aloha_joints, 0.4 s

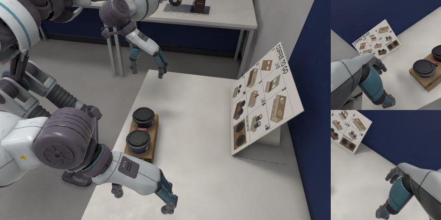R joints 61 85 -21 103 77 -63 17, 688 -583 985, 0 0 -100, 100 0 0, 98, tips 21 -1 153, 30 117 154, 5 117 155. L joints 122 26 -85 130 56 -101 99, 569 -70 985, 0 -1 -100, -100 1 0, 88, tips 21 -3 153, 30 -112 155, 6 -113 155. Torso joints 370. Camera 792 -825 1521, -14 71 -69, 98 20 0
[2.123, 0.452, -1.482, 2.277, 0.985, -1.770, 1.729, 0.74, 0.021, -0.003, 0.153, 0.030, -0.112, 0.155, 0.006, -0.113, 0.155, 1.065, 1.475, -0.367, 1.802, 1.345, -1.107, 0.301, 0.82, 0.021, -0.001, 0.153, 0.030, 0.117, 0.154, 0.005, 0.117, 0.155, 0.370]

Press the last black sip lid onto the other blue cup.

[2.126, 0.459, -1.480, 2.283, 0.990, -1.780, 1.731, 0.75, 0.021, -0.003, 0.153, 0.030, -0.112, 0.155, 0.006, -0.112, 0.155, 1.068, 1.473, -0.367, 1.803, 1.343, -1.112, 0.302, 0.83, 0.021, -0.002, 0.153, 0.030, 0.117, 0.154, 0.005, 0.117, 0.155, 0.369]
